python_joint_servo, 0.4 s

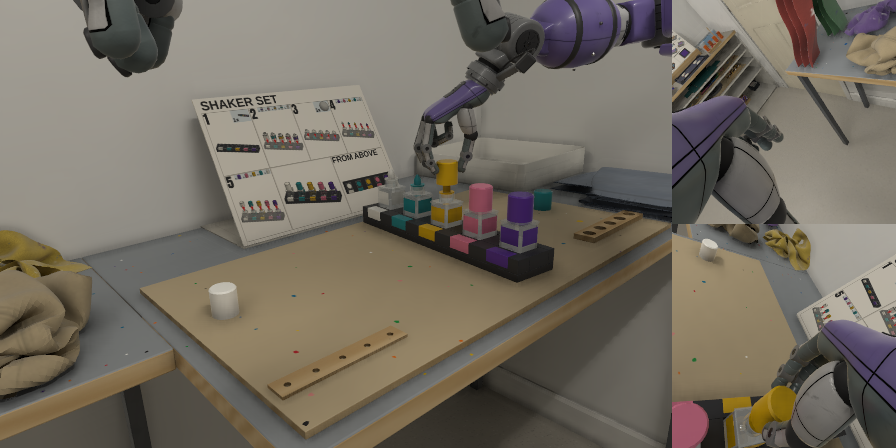R joints 126 104 -108 133 -113 52 -153, 382 -359 146, 0 0 -100, 99 13 0, 28, tips 15 24 124, 24 67 125, 6 67 125, -10 42 56. L joints 103 77 -45 127 73 -103 60, 431 329 331, 0 1 -100, -94 -34 0, 96, tips 15 12 123, 21 -106 124, 4 -106 125, -13 -107 122. Torso joints 438. Base. Camera 388 512 318, 20 -93 -30, -98 -20 -5
right.servo_j([2.202, 1.818, -1.888, 2.313, -1.974, 0.914, -2.664])
right.gripper.move(0.028)
right.move_thumb(0.015, 0.024, 0.124)
right.move_index(0.024, 0.067, 0.125)
right.move_middle(0.006, 0.067, 0.125)
right.move_ring(-0.010, 0.042, 0.056)
left.servo_j([1.801, 1.343, -0.785, 2.211, 1.269, -1.793, 1.044])
left.gripper.move(0.096)
left.move_thumb(0.015, 0.012, 0.123)
left.move_index(0.021, -0.106, 0.124)
left.move_middle(0.004, -0.106, 0.125)
left.move_ring(-0.013, -0.107, 0.122)
torso.move(0.438)
base.move(0.000, 0.000, 0.000)

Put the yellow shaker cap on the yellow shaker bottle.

right.servo_j([2.161, 1.720, -1.950, 2.410, -2.348, 1.141, -1.952])
right.gripper.move(0.013)
right.move_thumb(0.017, 0.042, 0.120)
right.move_index(0.022, 0.057, 0.123)
right.move_middle(0.006, 0.059, 0.122)
right.move_ring(-0.010, 0.042, 0.057)
